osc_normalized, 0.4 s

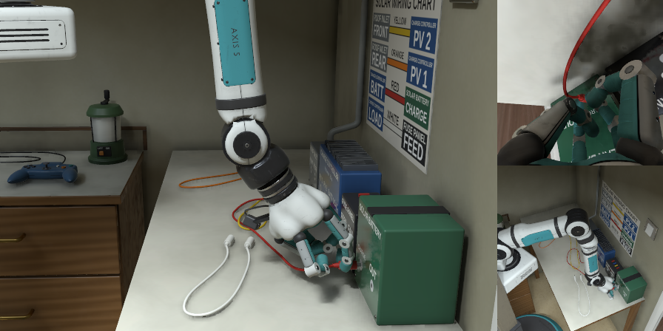R 489 -366 46, 51 -26 -82, 73 -36 57, 24, tips 0 28 100, 26 -8 108, 11 11 145, -12 12 146, -25 -8 109. Base. Camera -28 -1052 456, 45 85 -28, 89 -46 0

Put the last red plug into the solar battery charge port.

[0.038, -0.016, 0.009, 0.000, 0.000, 0.000, 0.91, 0.000, 0.000, 0.000, 0.000, 0.000, 0.000, 0.000, 0.000, 0.000, 0.000, 0.000, 0.000, 0.000, 0.000, 0.000, -0.002, 0.001, 0.000]
